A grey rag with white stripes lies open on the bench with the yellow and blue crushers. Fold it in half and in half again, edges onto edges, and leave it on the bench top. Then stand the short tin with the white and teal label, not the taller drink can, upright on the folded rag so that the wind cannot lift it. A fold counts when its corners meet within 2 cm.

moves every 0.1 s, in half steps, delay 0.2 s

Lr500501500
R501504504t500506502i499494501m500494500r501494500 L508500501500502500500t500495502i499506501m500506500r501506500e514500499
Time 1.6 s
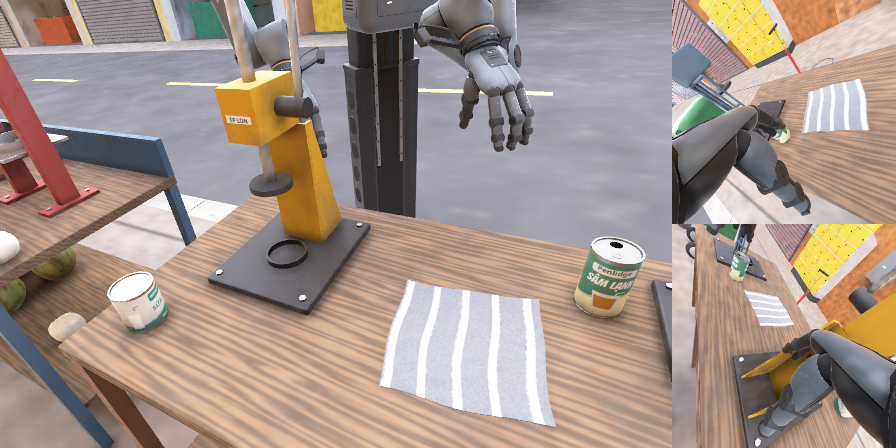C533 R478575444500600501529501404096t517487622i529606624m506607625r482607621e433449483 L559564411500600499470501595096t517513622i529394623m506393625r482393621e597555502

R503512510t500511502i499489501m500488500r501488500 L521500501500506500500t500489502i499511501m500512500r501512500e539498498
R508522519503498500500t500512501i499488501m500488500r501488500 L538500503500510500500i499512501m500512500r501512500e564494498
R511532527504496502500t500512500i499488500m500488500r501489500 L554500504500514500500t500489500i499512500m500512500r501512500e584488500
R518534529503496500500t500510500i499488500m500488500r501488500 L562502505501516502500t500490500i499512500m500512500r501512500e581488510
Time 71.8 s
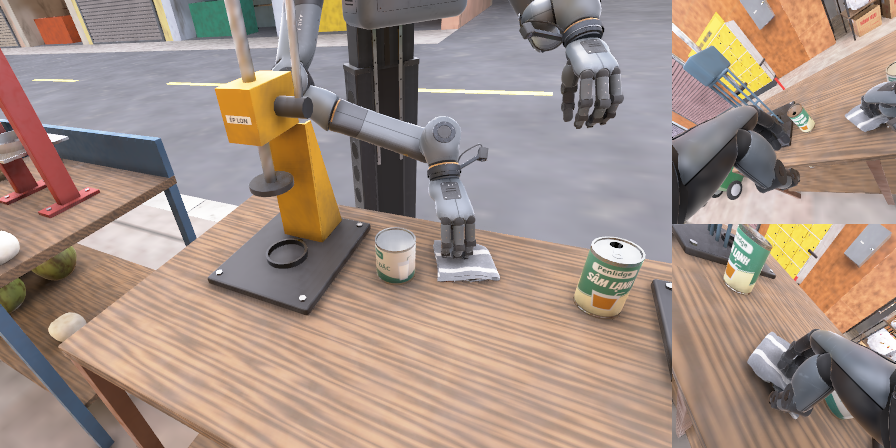C533 R550621404501600494499494400030t517522624i526571625m506566625r486564621e470549468 L607566424499599486504514599041t517482624i526425625m506425625r485425621e640546535

R497512502t500505500m500494499
R497512502501500502500t500505500i500499499m500494499r500495500
Rt500505500m500494500r500494500
Rt500505500r500494500
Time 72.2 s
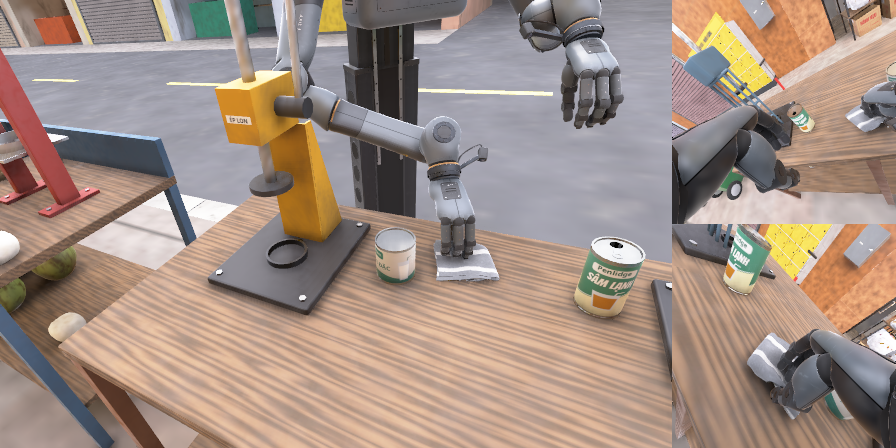C533 R550621404501600493500493400020t517528624i526571625m506559624r487557621e470549468 L607566424499599486504514599041t517482624i526425625m506425625r485425621e640546535

Rt500506500i500499500m500495500r500495500
Rt500506500i500501500m500494500r501494500
Rt500506500m500494500
Rt500506500m500500499
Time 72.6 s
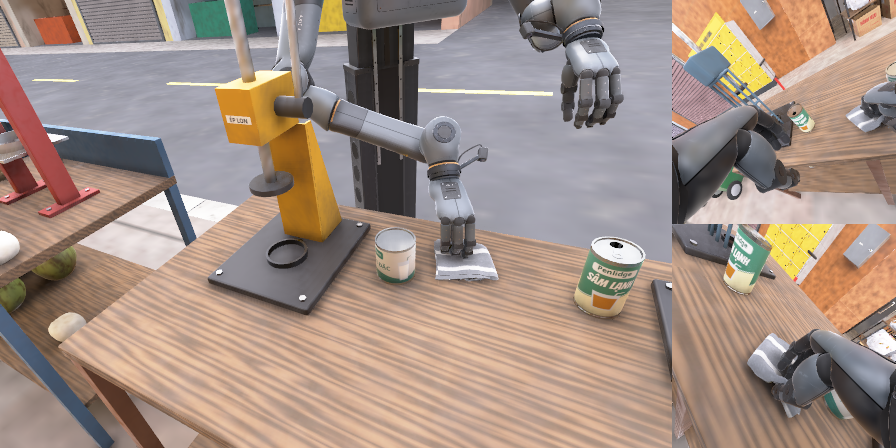C533 R550621404501600494500494400012t516533624i526570624m506554625r487550621e470549468 L607566424499599486504514599041t517482624i526425625m506425625r485425621e640546535

R497512502t500507499m500501499
R497512502500502500500t500508499
R497510500t500508499
hold
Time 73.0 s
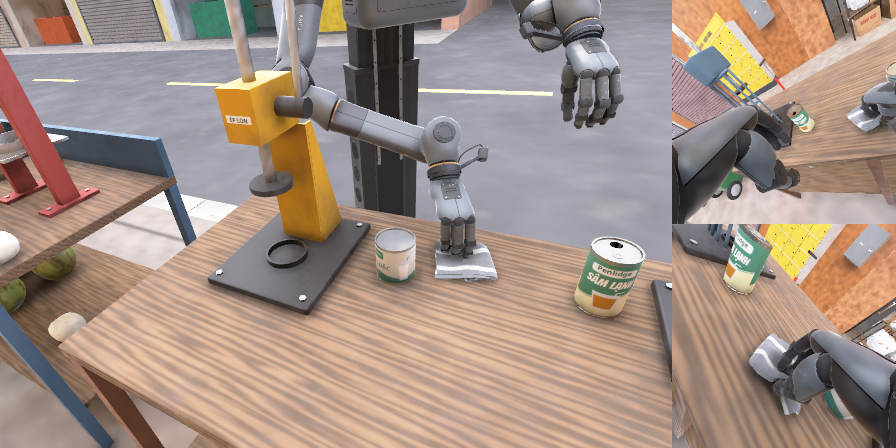C533 R550621404501600493499493400009t516537624i526571624m506555625r487547621e470549468 L607566424499599486504514599041t517482624i526425625m506425625r485425621e640546535

Rt501508499m500499500
Rt502510497i500497500m500497499r499510500
Rt503523491i499489498m500493497
R497510500t505534482i499482495m500489495r499507500
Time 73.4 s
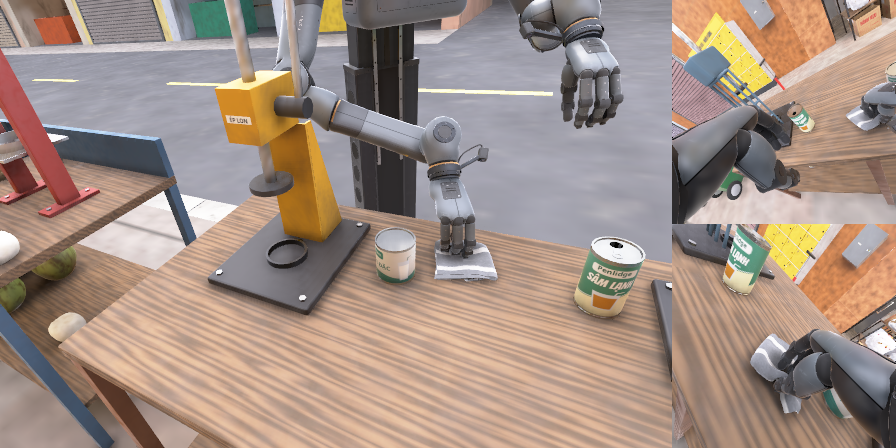C533 R550621404501600493499493400006t516541625i526570624m506555625r487549621e471549468 L607566424499599486504514599041t517482624i526425625m506425625r485425621e640546535

Rt505535480i499482494m500488494
R496510501t505533481i499488496m500487494
hold
Rt505532482
hold
